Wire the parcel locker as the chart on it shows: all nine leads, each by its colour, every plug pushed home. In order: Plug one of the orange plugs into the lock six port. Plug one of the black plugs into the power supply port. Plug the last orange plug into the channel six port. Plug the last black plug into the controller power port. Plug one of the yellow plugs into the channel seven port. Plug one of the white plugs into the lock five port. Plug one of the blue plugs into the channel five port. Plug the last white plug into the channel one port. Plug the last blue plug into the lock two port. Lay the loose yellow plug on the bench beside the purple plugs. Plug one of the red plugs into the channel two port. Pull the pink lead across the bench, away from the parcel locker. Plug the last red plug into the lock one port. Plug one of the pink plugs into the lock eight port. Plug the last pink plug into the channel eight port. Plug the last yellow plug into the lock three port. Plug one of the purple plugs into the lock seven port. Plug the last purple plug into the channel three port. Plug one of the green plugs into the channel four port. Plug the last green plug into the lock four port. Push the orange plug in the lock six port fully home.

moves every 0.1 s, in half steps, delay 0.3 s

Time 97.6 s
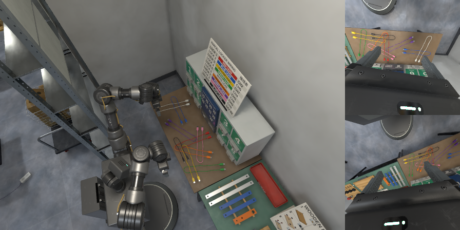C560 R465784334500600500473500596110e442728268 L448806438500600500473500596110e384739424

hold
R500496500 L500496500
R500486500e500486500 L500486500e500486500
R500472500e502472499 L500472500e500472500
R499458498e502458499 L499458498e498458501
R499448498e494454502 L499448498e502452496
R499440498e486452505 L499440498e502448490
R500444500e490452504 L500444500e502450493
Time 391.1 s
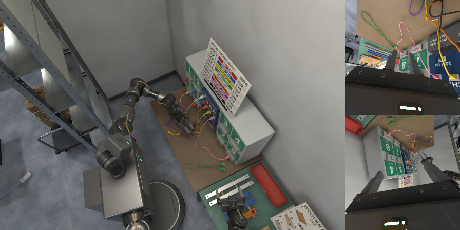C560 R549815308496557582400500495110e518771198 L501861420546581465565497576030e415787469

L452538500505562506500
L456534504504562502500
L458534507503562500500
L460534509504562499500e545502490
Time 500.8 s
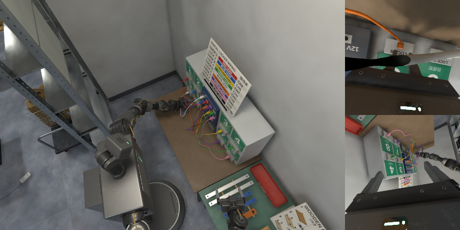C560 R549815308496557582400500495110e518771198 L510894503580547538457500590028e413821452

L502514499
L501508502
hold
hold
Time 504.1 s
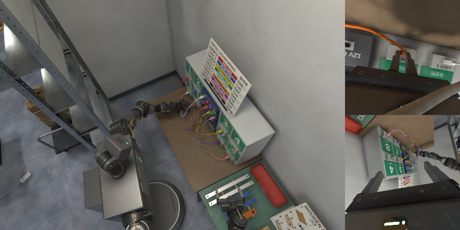C560 R549815308496557582400500495110e519771198 L512899501579548538457500590015e417824448

hold
hold
hold
hold
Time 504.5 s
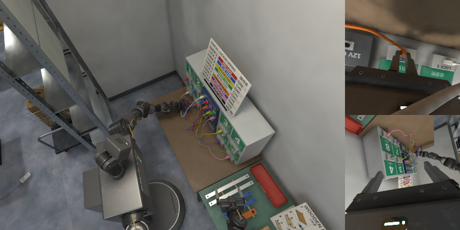C560 R549814308496557582400500495110e519771198 L512899501579548538457500590015e418824448

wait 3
L511502504
L507502502
L503502500
L502502499
L497502497
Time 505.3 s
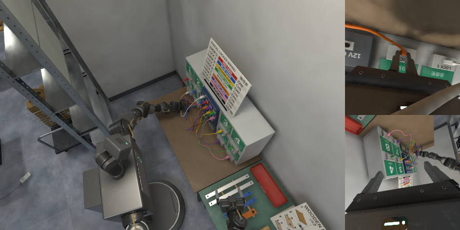C560 R549814308496557582400500495110e519771198 L512899501579548538457500590015e418824448

L495500494
L495500494
L493500495500500500500
hold
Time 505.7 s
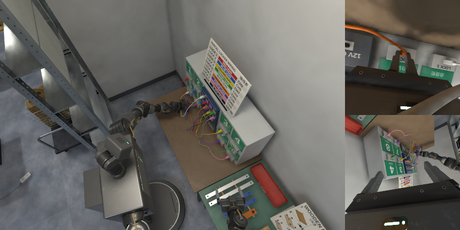C560 R549815308496557582400500495110e518771198 L512899501580547538457500590015e417824448

hold
hold
R497500500
hold
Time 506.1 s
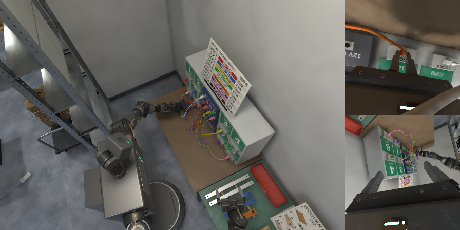C560 R550815308496557582400500495110e518771198 L512899501580547538457500590015e416824448

R497498497 L493500495
hold
L493500495500500500515
L493500495500500500513
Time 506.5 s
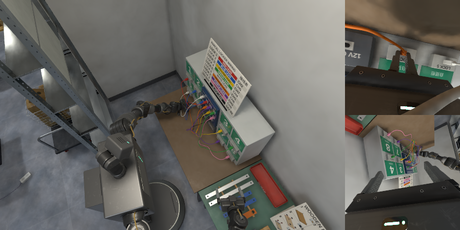C560 R549815309496557582400500495110e519771198 L512899501580547538457500590015e416824448

hold
hold
hold
hold
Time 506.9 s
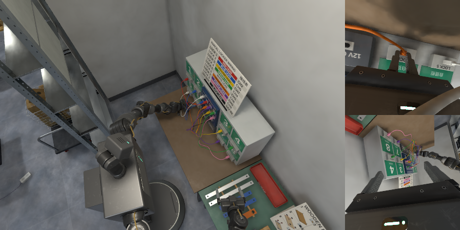C560 R549815308496557582400500495110e518771198 L511899501580546539457500590025e416824448

R501502502 L500502500
hold
hold
hold
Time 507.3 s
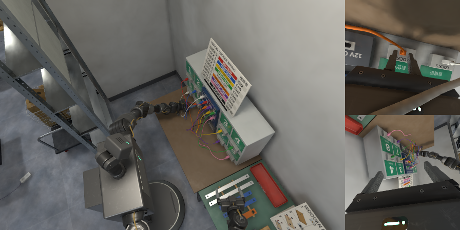C560 R549815308496557582400500495110e518771198 L511899501580546539457500590028e415824448

hold
hold
L500496500
L500490500
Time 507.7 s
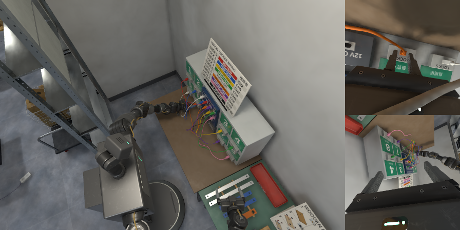C560 R549815308496557582400500495110e519771198 L511899501580547538457500590028e415824448

L497482503
L495478507
L487480522
L482486534500502500500
L471492546
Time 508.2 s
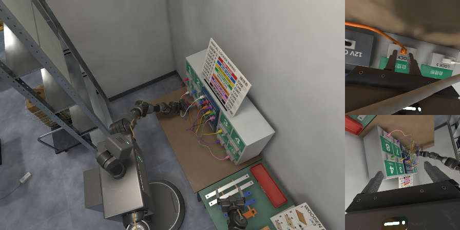C560 R549815308496557582400500495110e518771198 L511897501580547538457500590028e414823449

L464492547500504500500
L458494540498506501500
L454492532498506501505
L448492514500506500500
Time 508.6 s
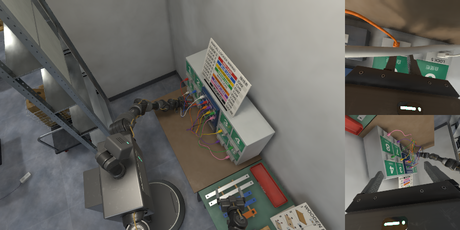C560 R549815308496557582400500495110e518771198 L507894506580547538457500590028e413821452

L444492493500506500504
L442492482500506500500e441472517
L440490480500506500500
L442490479
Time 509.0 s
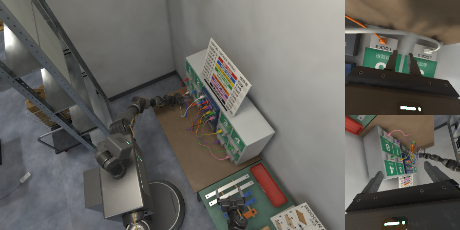C560 R549815308496557582400500495110e518771198 L500893513581547535460500592028e409818454

L443490481500504500504
L443488481500506500500
L442486479500506500510
L442484473500506500500
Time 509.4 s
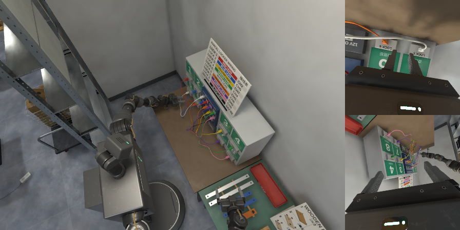C560 R549815308496557582400500495110e518771198 L489891509582547532464500593032e397812457

L445480471500506500506
L448478468498506501500
L451478468500506503505
L457480472
